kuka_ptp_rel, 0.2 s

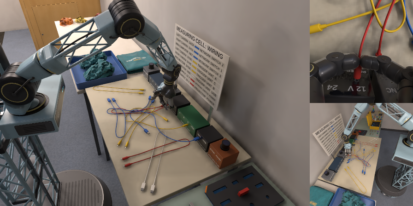R joints 3 58 25 92 -27 41 -73, 729 189 38, -10 4 -99, -29 95 7, 0, tips 0 -15 158, 30 102 174, 0 7 158, -30 96 176. Torso joints 605. Base. Camera 413 -843 909, 19 76 -62, 97 -23 1

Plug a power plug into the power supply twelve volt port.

PTP_REL {A1 0.03, A2 0.20, A3 0.23, A4 -0.66, A5 0.13, A6 0.85, A7 -0.41}
